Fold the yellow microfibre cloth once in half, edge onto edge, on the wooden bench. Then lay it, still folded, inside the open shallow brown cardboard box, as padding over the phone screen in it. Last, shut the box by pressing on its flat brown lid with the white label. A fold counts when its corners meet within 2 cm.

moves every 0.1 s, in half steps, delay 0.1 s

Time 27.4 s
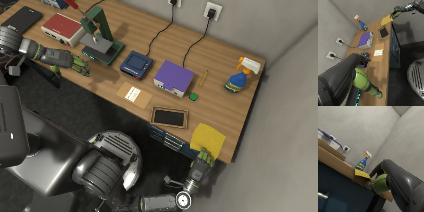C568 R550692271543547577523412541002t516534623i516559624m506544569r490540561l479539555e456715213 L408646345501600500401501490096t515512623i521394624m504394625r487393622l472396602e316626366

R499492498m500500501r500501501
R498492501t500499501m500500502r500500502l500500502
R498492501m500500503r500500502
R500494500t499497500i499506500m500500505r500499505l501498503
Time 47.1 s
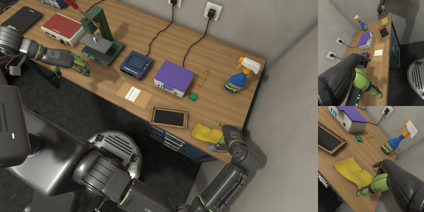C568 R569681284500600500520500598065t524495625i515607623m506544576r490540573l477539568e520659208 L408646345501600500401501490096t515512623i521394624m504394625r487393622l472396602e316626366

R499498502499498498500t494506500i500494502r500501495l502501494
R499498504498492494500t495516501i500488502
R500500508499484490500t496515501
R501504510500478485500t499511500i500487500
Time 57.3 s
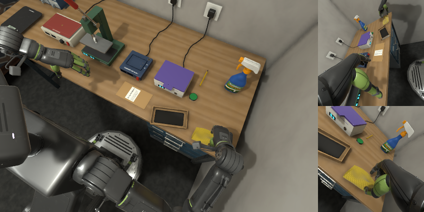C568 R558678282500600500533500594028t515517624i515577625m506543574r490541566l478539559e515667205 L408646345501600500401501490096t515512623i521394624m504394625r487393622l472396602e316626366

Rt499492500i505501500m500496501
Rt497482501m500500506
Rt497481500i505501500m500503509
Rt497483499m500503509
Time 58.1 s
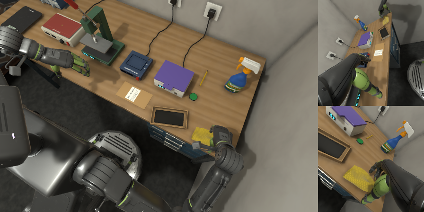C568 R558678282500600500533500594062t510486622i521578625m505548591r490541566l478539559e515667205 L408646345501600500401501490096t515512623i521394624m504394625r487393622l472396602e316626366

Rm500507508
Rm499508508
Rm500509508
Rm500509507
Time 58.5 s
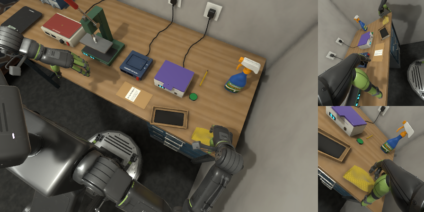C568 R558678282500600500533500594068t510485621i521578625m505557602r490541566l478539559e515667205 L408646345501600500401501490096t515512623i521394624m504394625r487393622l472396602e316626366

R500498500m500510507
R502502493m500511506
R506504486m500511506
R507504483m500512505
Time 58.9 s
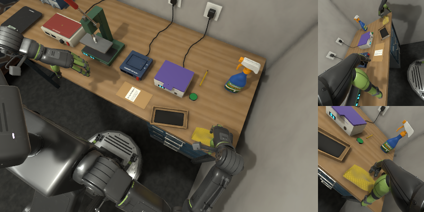C568 R559679281500600500533500594074t510485621i521578625m505570610r490541566l478539559e515668205 L408646345501600500401501490096t515512623i521394624m504394625r487393622l472396602e316626366

R505504484500498500500m500512504
R505504484m500513503
R507504483m500511503
R507504483m500508503
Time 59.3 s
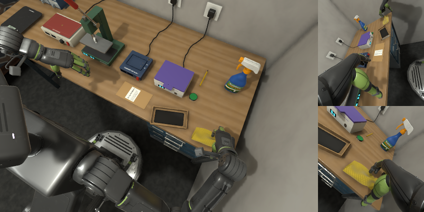C568 R560680277500600500532500595082t510485621i521578625m505585615r490541566l478539559e513670204 L408646345501600500401501490096t515512623i521394624m504394625r487393622l472396602e316626366

R505504484498498501500m500505503
R505504484m500504503
R507504483500498500500m500504503
R507504483m500504502
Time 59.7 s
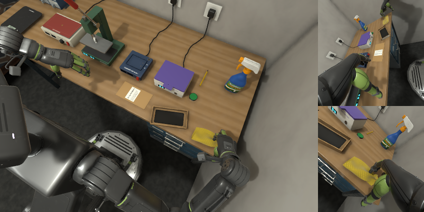C568 R562681273500600500531500595085t510485621i521578625m505591618r490541566l478539559e513671204 L408646345501600500401501490096t515512623i521394624m504394625r487393622l472396602e316626366

R505504484m500505502
R505504484m500505502
R506504486500498500500m500504502
R503500491m500504502
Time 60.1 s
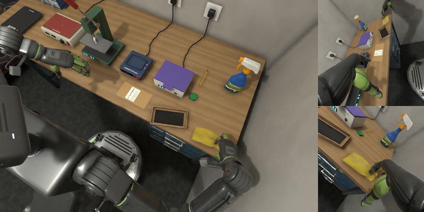C568 R564683269500600500530500595088t510485621i521578625m505598621r490541566l478539559e511673203 L408646345501600500401501490096t515512623i521394624m504394625r487393622l472396602e316626366

R501498498m500504502
Rm500505501
Rm500505501
Rm500505501
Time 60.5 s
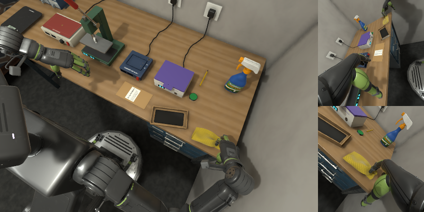C568 R564683268500600500530500595091t510485621i521578625m504603623r490541566l478539559e511673203 L408646345501600500401501490096t515512623i521394624m504394625r487393622l472396602e316626366

R497500505499504502500m500505501
R498502507499508504500m500505501
R499502509500510506500m500505501
R499502509500508506500
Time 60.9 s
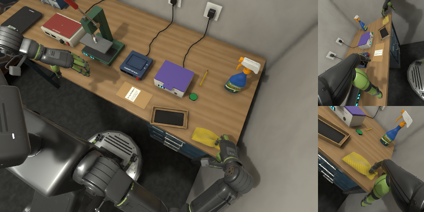C568 R564684269496600500534501594094t510485621i521578625m504610625r490541566l478539559e512673203 L408646345501600500401501490096t515512623i521394624m504394625r487393622l472396602e316626366

R497500505499504504500
R499500502501502502500
hold
R498498501
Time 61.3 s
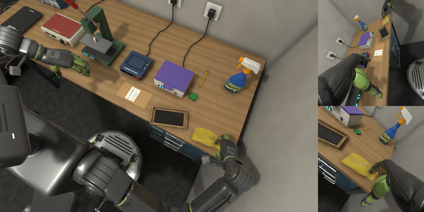C568 R564684270494600500537502593095t510485621i521578625m504612625r490541566l478539559e512673204 L408646345501600500401501490096t515512623i521394624m504394625r487393622l472396602e316626366

Ri500508500
Ri500509500
hold
hold
hold
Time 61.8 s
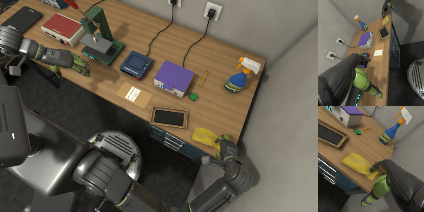C568 R564684270494600500537502593096t510485621i521586625m504612625r490541566l478539559e512673204 L408646345501600500401501490096t515512623i521394624m504394625r487393622l472396602e316626366

hold
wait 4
R499502498499496498500
R500508494501494496500
R500510492500494494500
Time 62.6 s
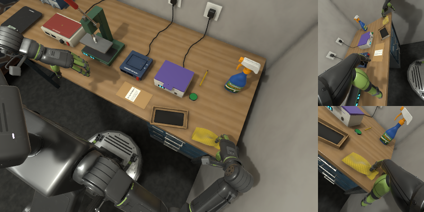C568 R564685269496600501534501594096t510485621i521587625m504612625r490541566l478539559e511674203 L408646345501600500401501490096t515512623i521394624m504394625r487393622l472396602e316626366

R498510494500494494500
R499510496
R499510498
R498510501
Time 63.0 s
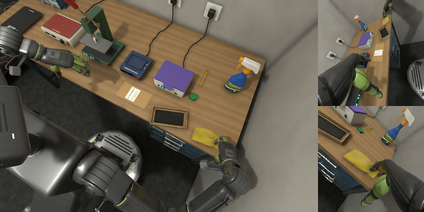C568 R564688268499600501532500595096t510485621i521587625m504612625r490541566l478539559e510676203 L408646345501600500401501490096t515512623i521394624m504394625r487393622l472396602e316626366

R498510501
R498506501
hold
hold
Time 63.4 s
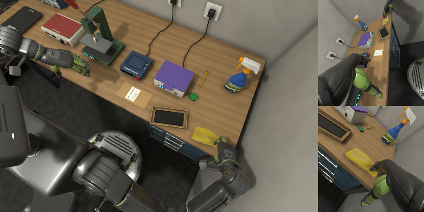C568 R564689268499600501532499595096t510485621i521587625m504612625r490541566l478539559e509677203 L408646345501600500401501490096t515512623i521394624m504394625r487393622l472396602e316626366

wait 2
Ri500488501
Ri501493502
Ri501492502
Ri501491501
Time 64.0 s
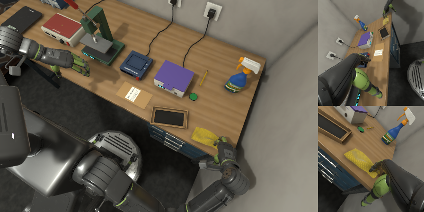C568 R564689268499600501532499595096t510485621i522582627m504612625r490541566l478539559e509677203 L408646345501600500401501490096t515512623i521394624m504394625r487393622l472396602e316626366

Ri500489500
Ri500488500
Ri499488499
Ri499488499
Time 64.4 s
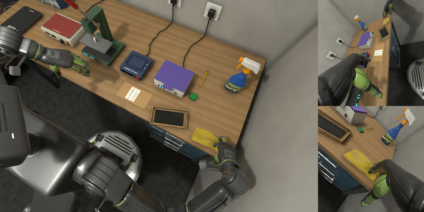C568 R564688268499600502532499595093t510485621i522573627m504612625r490541566l478539559e509677203 L408646345501600500401501490096t515512623i521394624m504394625r487393622l472396602e316626366

Ri499488499
Ri500490499
Ri500493499
hold
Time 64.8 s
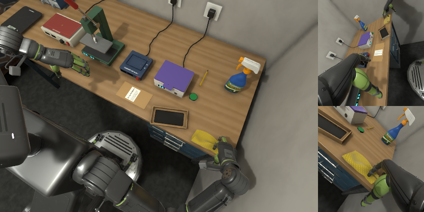C568 R564689268499600501532499595087t510485621i521561626m504612625r490541566l478539559e509677203 L408646345501600500401501490096t515512623i521394624m504394625r487393622l472396602e316626366

hold
hold
R498488501
R497472497
R490466482
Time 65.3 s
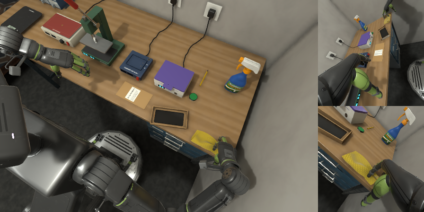C568 R564687268499600501532500595086t510485621i521559626m504612625r490541566l478539559e510676203 L408646345501600500401501490096t515512623i521394624m504394625r487393622l472396602e316626366

R485472471
R489484478
hold
hold
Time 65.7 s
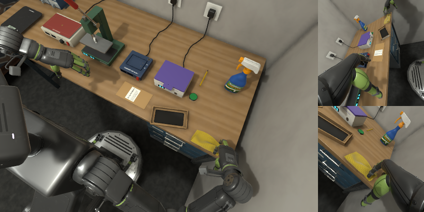C568 R562683263499600501532500595086t510485621i521559626m504612625r490541566l478539559e509677202 L408646345501600500401501490096t515512623i521394624m504394625r487393622l472396602e316626366

hold
Ri499507500
Ri499508500
Ri499509500
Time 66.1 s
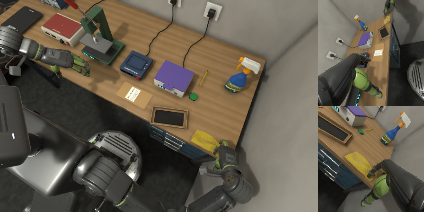C568 R562683263498600501532500595087t510485621i521562626m504612625r490541566l478539559e509676202 L408646345501600500401501490096t515512623i521394624m504394625r487393622l472396602e316626366

Ri500511501
Ri500512501
Ri501512500
Ri501511499
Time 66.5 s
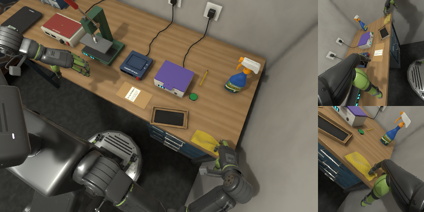C568 R562683263498600501532500595094t510485621i520576627m504612625r490541566l478539559e509676202 L408646345501600500401501490096t515512623i521394624m504394625r487393622l472396602e316626366

Ri501510499
hold
Ri500504500
hold
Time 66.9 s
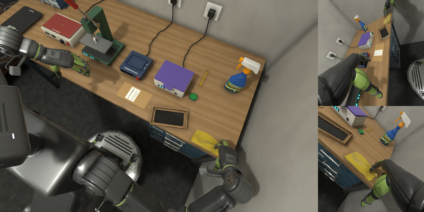C568 R562683263498600501532500595096t510485621i521586626m504612625r490541566l478539559e509676202 L408646345501600500401501490096t515512623i521394624m504394625r487393622l472396602e316626366

hold
R496504501499502502500
R492512502498506507500
R492514500498508507500
R494514500499506504500
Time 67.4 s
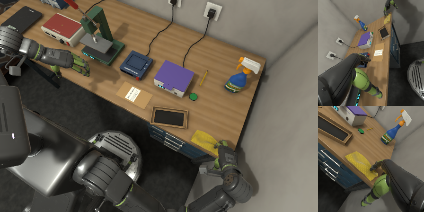C568 R561684263496600500534501594096t510485621i521588626m504612625r490541566l478539559e508677202 L408646345501600500401501490096t515512623i521394624m504394625r487393622l472396602e316626366

R496512501e494502494
R496514501499502502500
R498512501
R498512501500500500500
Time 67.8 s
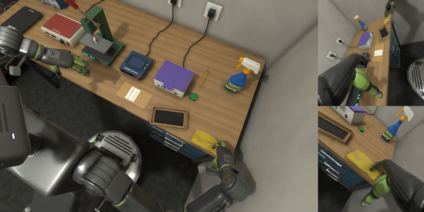C568 R560688263493600499537503593096t510485621i521588626m504612625r490541566l478539559e507678201 L408646345501600500401501490096t515512623i521394624m504394625r487393622l472396602e316626366

R498508501
hold
hold
R501504502496500501500
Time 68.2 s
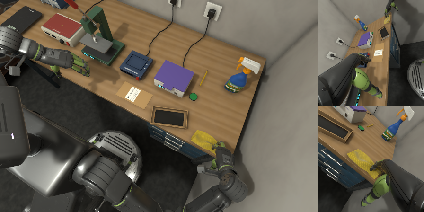C568 R560689263494600501537502593096t510485621i521588626m504613625r490541566l478539559e506679201 L408646345501600500401501490096t515512623i521394624m504394625r487393622l472396602e316626366

R501504502495500504500
Rm499499500
hold
hold
Ri500486500
